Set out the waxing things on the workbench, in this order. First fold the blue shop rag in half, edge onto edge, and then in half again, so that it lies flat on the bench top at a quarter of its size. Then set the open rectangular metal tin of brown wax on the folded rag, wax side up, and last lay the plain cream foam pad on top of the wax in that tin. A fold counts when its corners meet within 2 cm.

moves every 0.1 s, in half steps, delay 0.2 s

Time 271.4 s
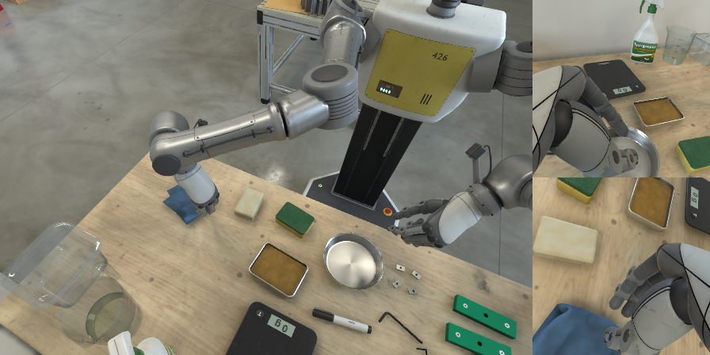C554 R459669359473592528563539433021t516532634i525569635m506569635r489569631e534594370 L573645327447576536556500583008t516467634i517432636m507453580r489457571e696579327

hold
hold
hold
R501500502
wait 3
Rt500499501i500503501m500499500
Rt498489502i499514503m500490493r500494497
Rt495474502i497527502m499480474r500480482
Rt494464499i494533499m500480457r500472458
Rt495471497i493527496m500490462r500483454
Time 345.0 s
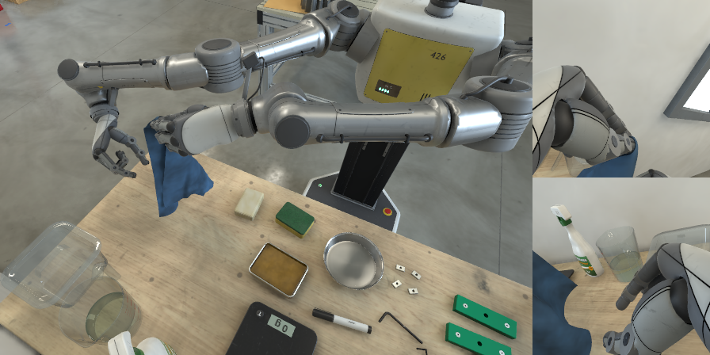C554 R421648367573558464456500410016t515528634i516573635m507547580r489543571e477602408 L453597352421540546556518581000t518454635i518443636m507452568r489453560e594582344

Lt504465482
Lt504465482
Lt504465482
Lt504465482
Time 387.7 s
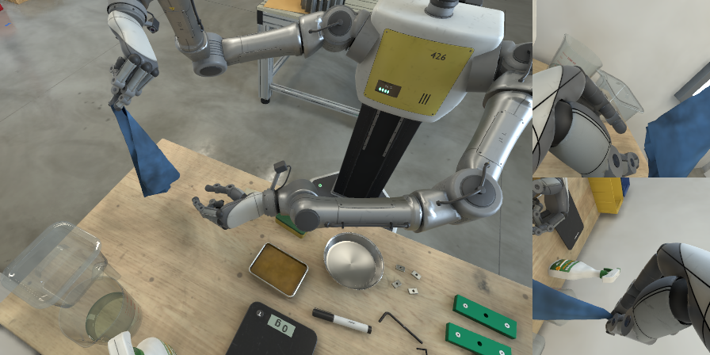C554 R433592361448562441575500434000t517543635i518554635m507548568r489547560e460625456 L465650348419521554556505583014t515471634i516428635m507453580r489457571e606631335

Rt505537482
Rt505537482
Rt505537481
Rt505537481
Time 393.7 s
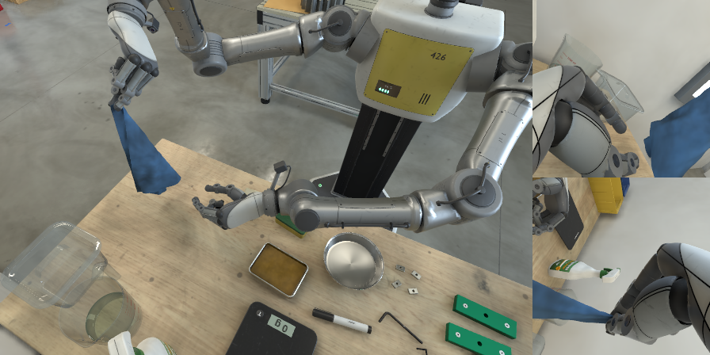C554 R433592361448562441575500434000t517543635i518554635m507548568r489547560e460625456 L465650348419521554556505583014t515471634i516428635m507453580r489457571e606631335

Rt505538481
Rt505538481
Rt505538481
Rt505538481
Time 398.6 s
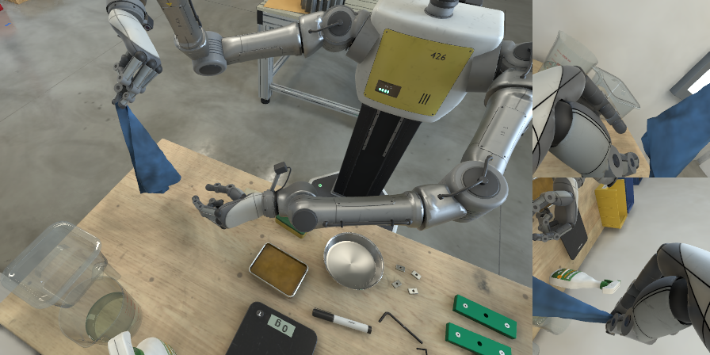C554 R435593364454560435584506446000t517543635i518554635m507548568r489547560e460624458 L465650349422522559561506579014t515471634i516428635m507453580r489457571e603621334

R516498522505466511500t505538481 L506496504495512498500
R516498522505466511500t505538481 L506496504497512497500
R516498522505466511500t505538481 L506496504497512497500
R518498521505466511500t505538481e497474508 L506496504495514498500
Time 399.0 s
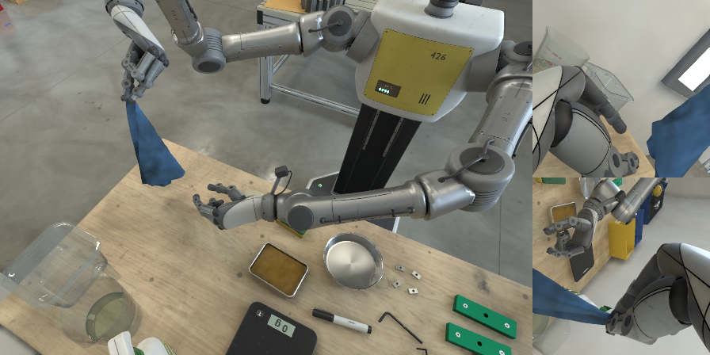C554 R438593368466558426594515468000t517543635i518554635m507548568r489547560e460622458 L466650349428525565568507573014t515471634i516428635m507453580r489457571e600610336

R518498521505468511500t505538481e495464519 L506496504495514498500
R516498522505468511500t505538481e496460521 L505496507497512497500
R516500522505466511500t505538481e497460512 L505496507497512497500
R516500522505466511500t505538481e498460510 L506496504495512498500
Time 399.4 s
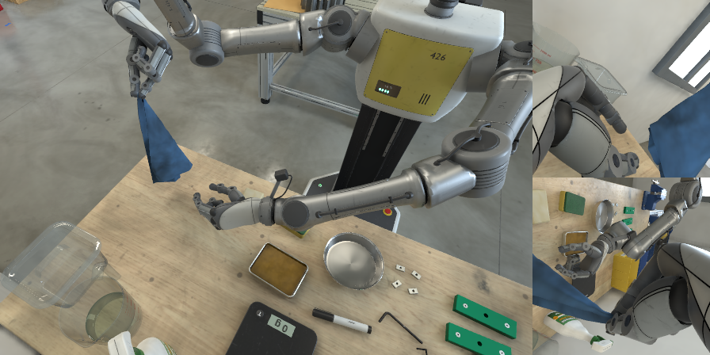C554 R442593372480558421597523492000t517543635i518554635m507548568r489547560e459616462 L467649350435528571575508566014t515471634i516428635m507453580r489457571e596603339

R515498520505466511500t505538481e498464505 L506496504495512498500
R515498520505468511500t505538481e500464500 L506498504497512497500
R517498519505468511500t505538481e499464498 L506496504497512497500
R514498518505470511500t505538481e501466497 L506496504497512499500
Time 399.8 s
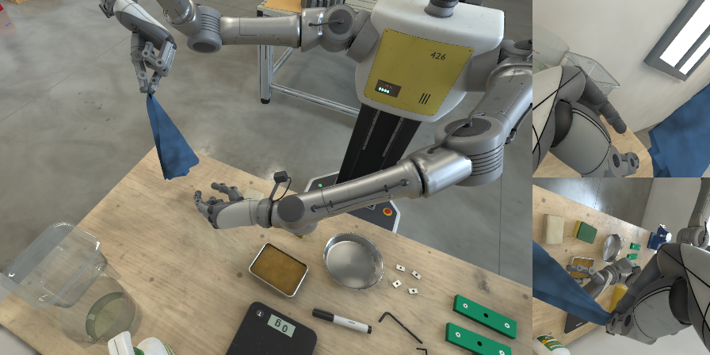C554 R444593376493559419594530514000t517543635i518554635m507548568r489547560e459610465 L467649351441531575580508560014t515471634i516428635m507453580r489457571e594601341

R513498516504474509500t505538481e502470499 L504496505496510500500
R512500512502482506500t505538481e500480496 L504498505497506499500
R509498507502488504500t505538481e500484496 L503494503498504501500
Rt505538481e499490494
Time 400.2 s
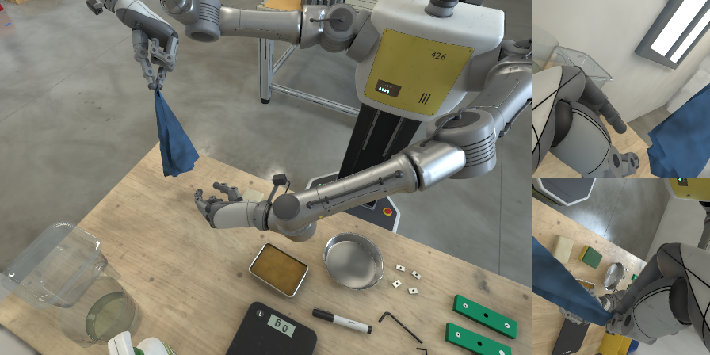C554 R447594380507561421586537536000t517543635i518554635m507548568r489547560e459602467 L468649351449533579585509552014t515471634i516428635m507453580r489457571e590600345

R505496502501498502500t505538481 L504498500500502500500
Rt505538481 L505498502
Rt505538481
R503498503t505538481
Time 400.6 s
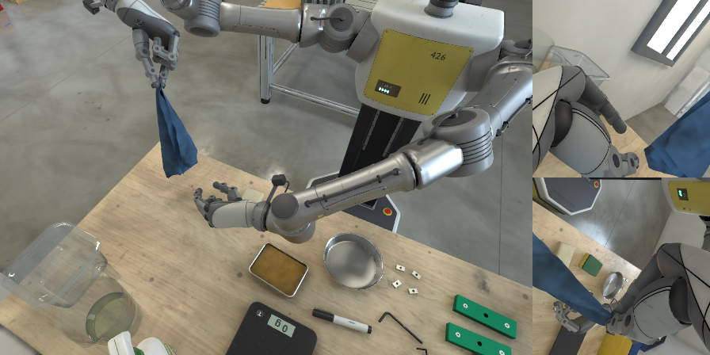C554 R448594380509562422584538539000t517543635i518554635m507548568r489547560e459600467 L468649351450534580586509550014t515471634i516428635m507453580r489457571e590600345

Rt505538481
Rt505538481
Rt505538481
Rt505538481
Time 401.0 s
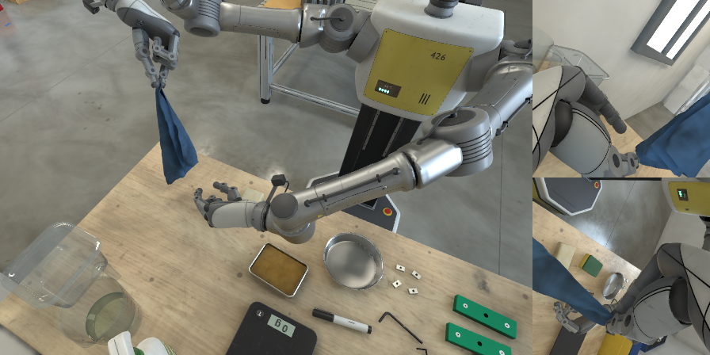C554 R448594380509562422584538539000t517543635i518554635m507548568r489547560e459600467 L468649351450534580586509550014t515471634i516428635m507453580r489457571e590600345

Rt505538481
Rt505538481
Rt505538481
Rt505538481
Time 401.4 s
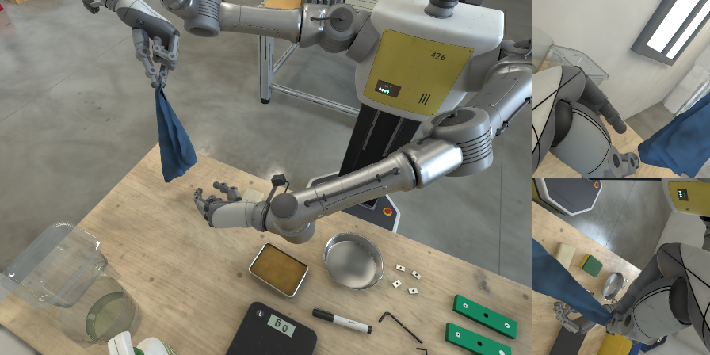C554 R448594380509562422584538539000t517543635i518554635m507548568r489547560e459600467 L468649351450534580586509550014t515471634i516428635m507453580r489457571e590600345

Rt505538481
Rt505538481
Rt505538481
Rt505538481
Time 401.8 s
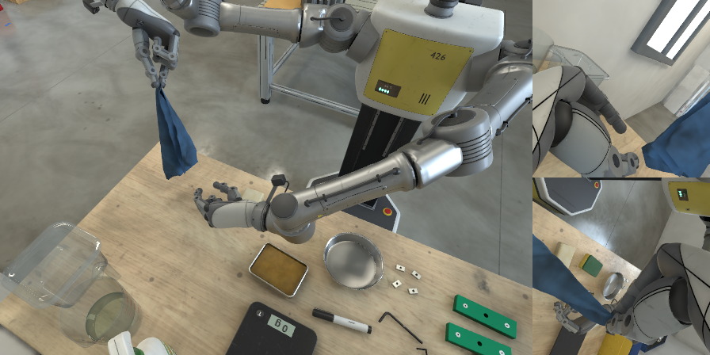C554 R448594380509562422584538539000t517543635i518554635m507548568r489547560e459600467 L468649351450534580586509550014t515471634i516428635m507453580r489457571e590600345

Rt505538481
Rt505538481
Rt505538481
Rt505538481
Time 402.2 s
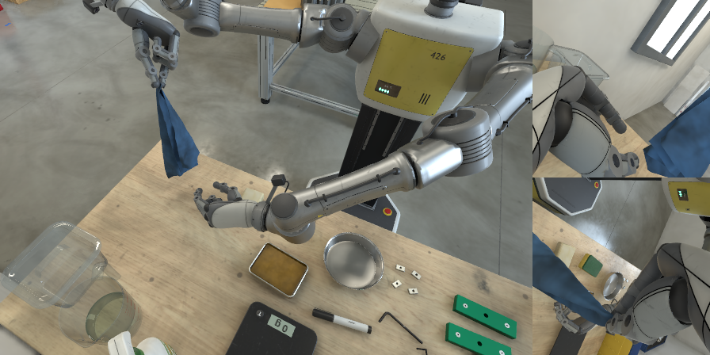C554 R448594380509562422584538539000t517543635i518554635m507548568r489547560e459600467 L468649351450534580586509550014t515471634i516428635m507453580r489457571e590600345

Rt505538481
Rt505538481
Rt505538481
Rt505538481
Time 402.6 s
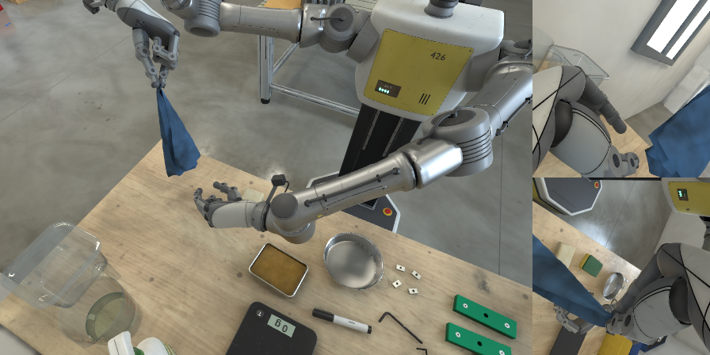C554 R448594380509562422584538539000t517543635i518554635m507548568r489547560e459600467 L468649351450534580586509550014t515471634i516428635m507453580r489457571e590600345

Rt505538481
Rt505538481
Rt505538481
Rt505538481
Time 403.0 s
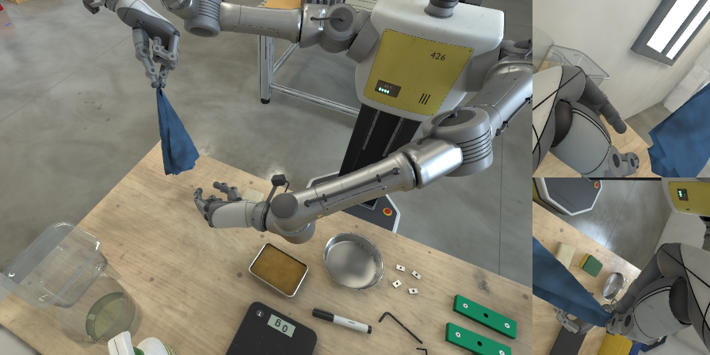C554 R448594380509562422584538539000t517543635i518554635m507548568r489547560e459600467 L468649351450534580586509550014t515471634i516428635m507453580r489457571e590600345

Rt505538481
Rt505538481
Rt505538481
Rt505538481
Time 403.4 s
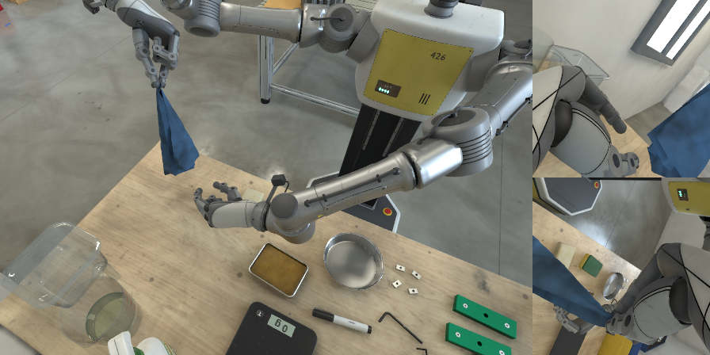C554 R448594380509562422584538539000t517543635i518554635m507548568r489547560e459600467 L468649351450534580586509550014t515471634i516428635m507453580r489457571e590600345

Rt505538481
Rt505538481
Rt505538481
Rt505538481
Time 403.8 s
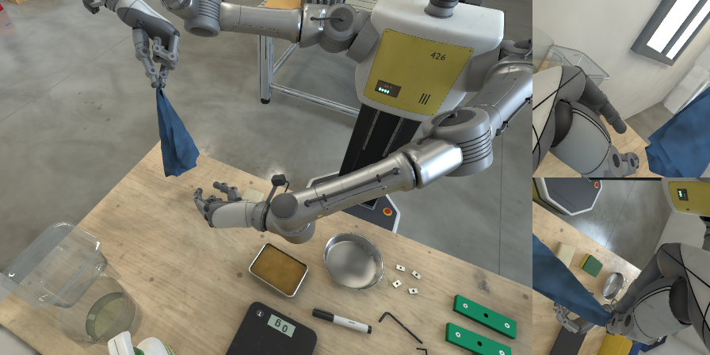C554 R448594380509562422584538539000t517543635i518554635m507548568r489547560e459600467 L468649351450534580586509550014t515471634i516428635m507453580r489457571e590600345

Rt505538481
Rt505538481
Rt505538481
Rt505538481
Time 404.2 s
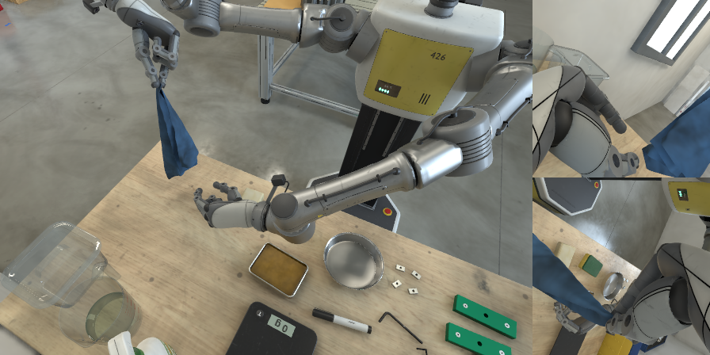C554 R448594380509562422584538539000t517543635i518554635m507548568r489547560e459600467 L468649351450534580586509550014t515471634i516428635m507453580r489457571e590600345

Rt505538481
Rt505538481
Rt505538481
Rt505538481
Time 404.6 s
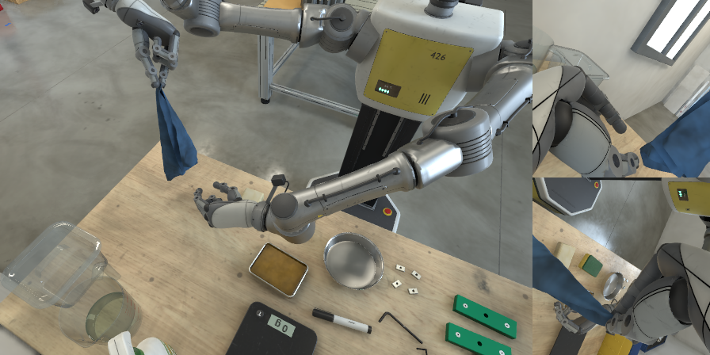C554 R448594380509562422584538539000t517543635i518554635m507548568r489547560e459600467 L468649351450534580586509550014t515471634i516428635m507453580r489457571e590600345

Rt505538481
Rt505538481
Rt505538481
Rt505538481
